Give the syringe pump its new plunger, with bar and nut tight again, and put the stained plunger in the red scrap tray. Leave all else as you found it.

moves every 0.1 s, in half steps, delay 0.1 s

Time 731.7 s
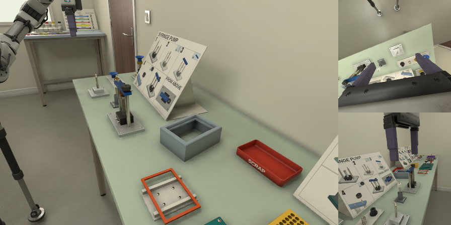C527 R405528472500600501465499594110e342513519

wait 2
B500497500
B501494500
B502491500
B502489500
B503486500
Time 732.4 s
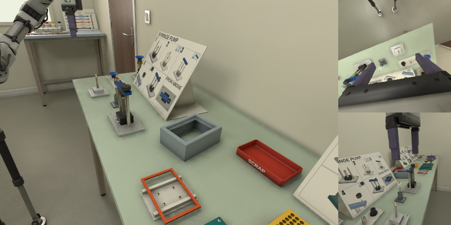C527 R406528469500600501465499594110e344513516

B503483500
B504480500
B504478500
B505476500
B505473500
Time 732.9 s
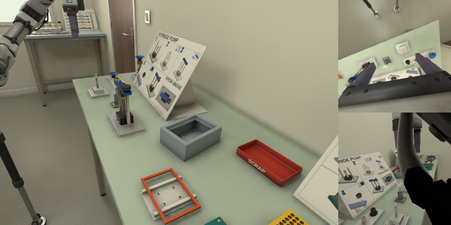C527 R412528460500600501465499594110e349513507

B505471500
B505469500
B506467500
B507464500
B507462500
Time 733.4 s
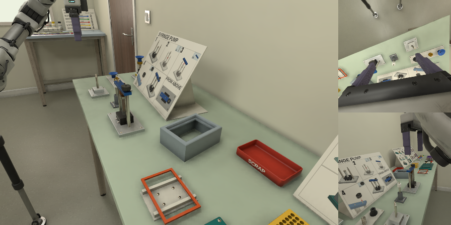C527 R420528446500600501465499594110e358513493

B507461500
B508459500
B508458500
B508456500
B508455500
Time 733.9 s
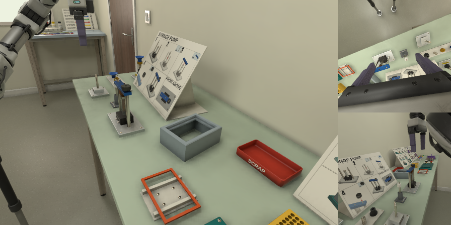C527 R432528427500600501465499594110e369513474

B509454500
B509454500
B509453500
B509453500
B509452500
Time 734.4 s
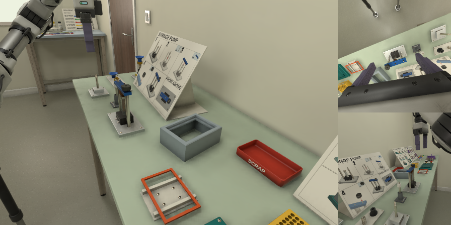C527 R444528406500600501465499594110e381513453

B509452500
B509452501
B509452501
B508453500
B508453500
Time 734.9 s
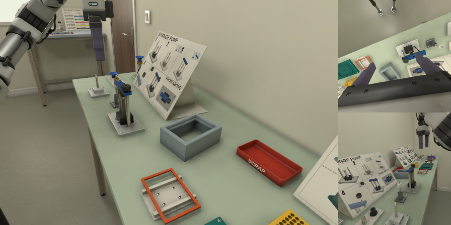C527 R457528384500600501465499594110e394513431

B508454500
B509455500
B509456500
B508457500
B507458500
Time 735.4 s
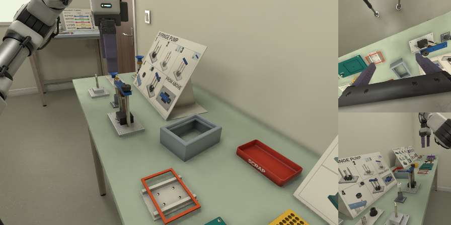C527 R469528364500600501465499594110e406513411

B507460500
B507461500
B507463500
B507465500
B506468500
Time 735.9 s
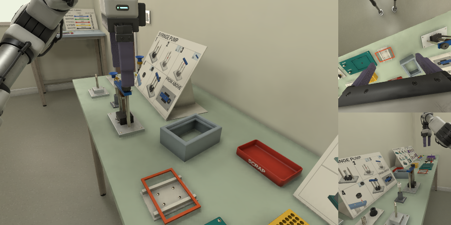C527 R479528346500600501465499594110e416513393

B506470500
B505472500
B505474500
B504476500
B504479500
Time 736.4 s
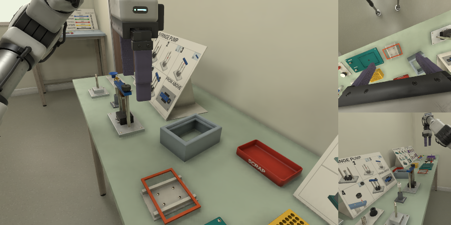C527 R487528333500600501465499594110e424513381

B503481500
B503484500
B503487500
B502490500
B501493500
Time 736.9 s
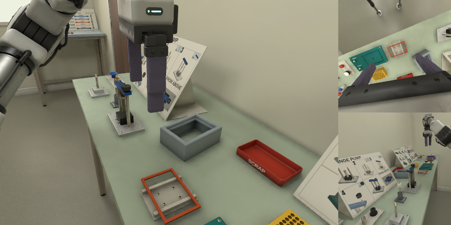C527 R491528327500600501465499594110e428513374

B501496500
hold
hold
hold
hold
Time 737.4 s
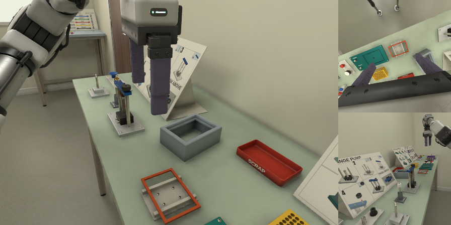C527 R492528326500600501465499594110e429513373

hold
R499500503500500500460
R494502518500496500460e484502503
R490506537500492500460e465504504
R482510564500488500500e444508507
R474512587500484500460e429510507
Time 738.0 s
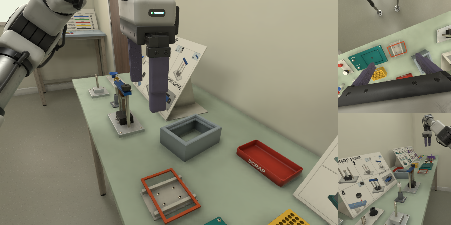C527 R490529331500600501462499592101e422514374

R469514600500480500460e421512503
R467514606500478500468e424512500
R468514607500478500500e431512497
R468516609500478500500e439510495
R468516607502480499500e447512494
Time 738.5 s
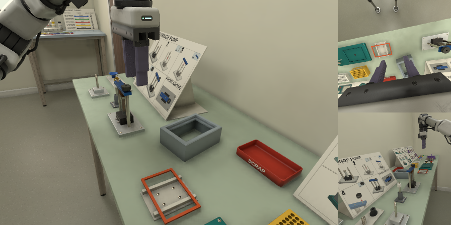C527 R482532357500600500446500584048e403518374

R468516607502480499500e456510495
R468516607503478501500e461502491
R468516609501478502500e470500491
R468516607500478500500e477500492
R471520604502478499500e482500494
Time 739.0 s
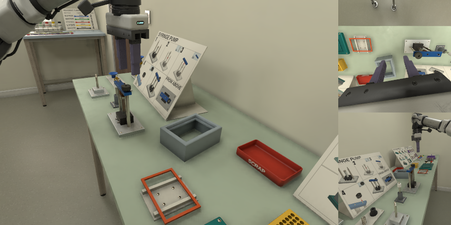C527 R473536385500600500431500572048e394519372

R475536589502480499500e485510500
R482552569502482499500
R489554541502488499500
R494542518503492501500
R499522503
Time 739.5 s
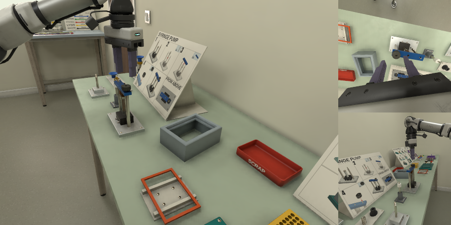C527 R468547403500600500421500561048e391524373

R502508499
hold
hold
R500516500500516500489
R498532501500530500500e488508498
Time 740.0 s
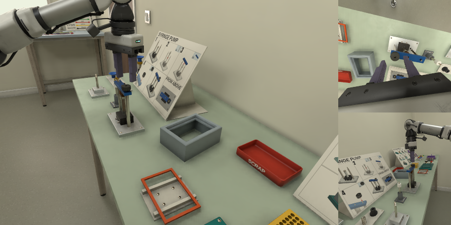C527 R468549403500600501421499561048e390525373

R497540499500532500500e484500494
R497532499500526500500e487500495
R497522499500518500500
R498512501500512500500
hold
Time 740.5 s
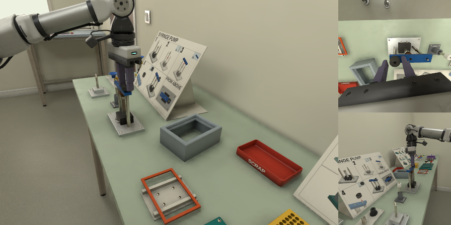C527 R467557403500600501437499577037e388526373

R500500500
hold
R500502500500500500463
hold
R500500500
hold
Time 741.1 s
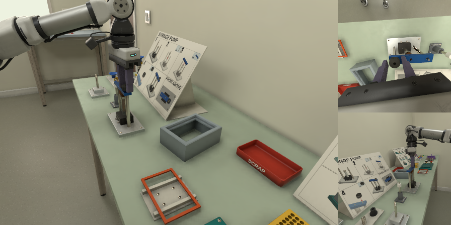C527 R467557403500600501438499578035e387527373

hold
hold
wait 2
R500498500500450500500
R500498500500400500500
R500498500500376500500
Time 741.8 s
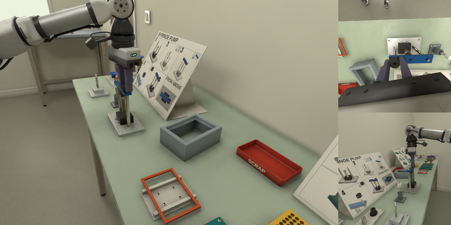C527 R467557403500600501422499562026e387524372

R500498500500374500500e499482492
R500498500500374500500e498490494
R500498500502376499500e500500500
R500498500502376499500e499498498
R500498500500374500500e501502502
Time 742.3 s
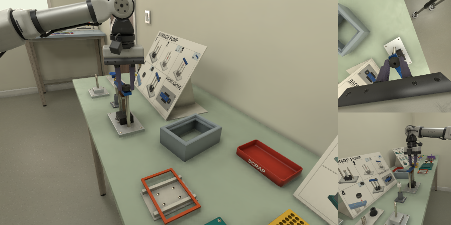C527 R467557403500600501410500457026e387521370

R500498500500374500500e499496498
R500498500502376499500e498502501
R500498500502376499500e499498498
R500498500502374499500e498504501
R500498500502374499500e497498497
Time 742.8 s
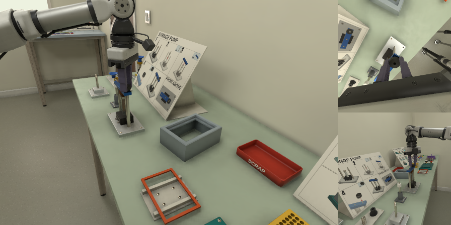C527 R468557403499600501500501400026e387522371

R500498500502374499500e497502499
R500498500502374499500e497496497
R500498500502376499500e498502501
R500498500502376499500e497496497
R500498500502374499500e500500500
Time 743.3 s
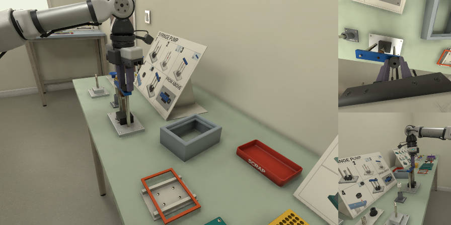C527 R467557403500600500590500456026e387522370

R500498500502374499500e499496498
R500498500500376500500e500502500
R500498500500376500500e501496497
R500498500500374500500e500502500
R500498500500374500500e500498500
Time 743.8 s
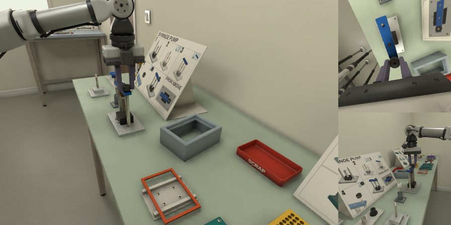C527 R467557403500600501579500562026e387521370

R500498500500382500510e499494498
R500498500500424500508
hold
hold
R500500500500508500500
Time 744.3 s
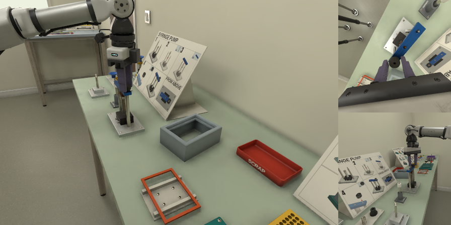C527 R467557403500600501523499597036e387520370

R500500500500550500500
R502502499500596500500
R500502500500620500500
R500500500500624500500e501516506
R500500500501624502500
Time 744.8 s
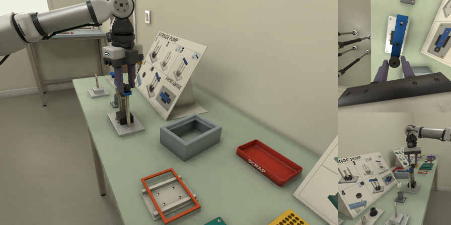C527 R467557403500600501578499562034e387525372

R500500500501624502500e503500501
R500500500500626500500e500500500
R500500500500626500500e497496497
R500500500500626500500e500500500
R500500500500624500500e501502502
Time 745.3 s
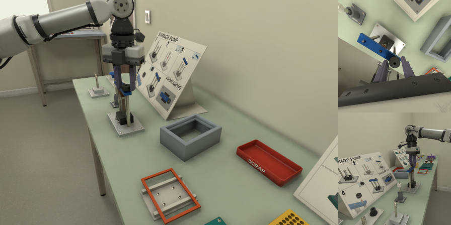C527 R467557403500600501590501456034e388526372

R500500500500624500500e500500500
R500500500500626500500e500500500
R500500500500626500500e501494497
R500500500498624501500
R500500500501624502500e502496499
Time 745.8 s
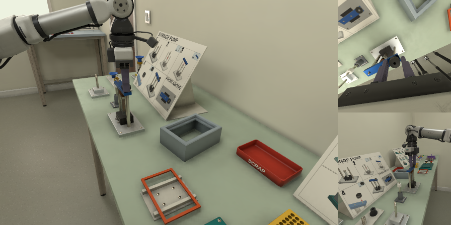C527 R467557403500600501489501401034e388526373

R500500500500626500500
R499500498500626500500e499496498
R500500500500624500500e500500500
R500500500501624502500e500488496
R500500500501626502500e503500501
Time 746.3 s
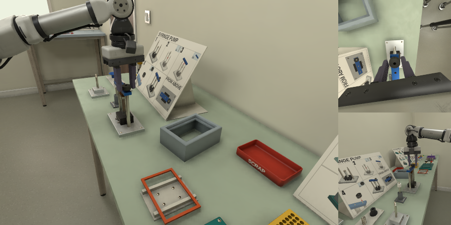C527 R467557403500600501410501456034e387526372

R500500500500626500500e501502502
R500500500498624501500e501502502
R500500500500624500500
R500500500500618500466
R500500500501576502500
